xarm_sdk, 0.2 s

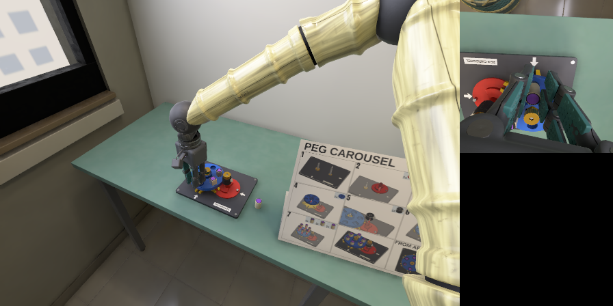R 631 82 81, -1 0 -100, 69 72 -1, 19. Base. Head -3 41. Camera 135 -5 611, 76 -4 -65, -5 -100 0
arm.set_servo_cartesian([631.2, 81.8, 81.1, -179.5, -0.2, 136.0])
arm.set_gripper_position(147)
base.move(0.0, 0.0, 0.0)
head.move(-3.1, 40.5)

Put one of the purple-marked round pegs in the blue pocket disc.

arm.set_servo_cartesian([631.3, 81.6, 75.9, -179.5, -0.2, 136.0])
arm.set_gripper_position(89)
base.move(0.1, 0.1, 0.0)
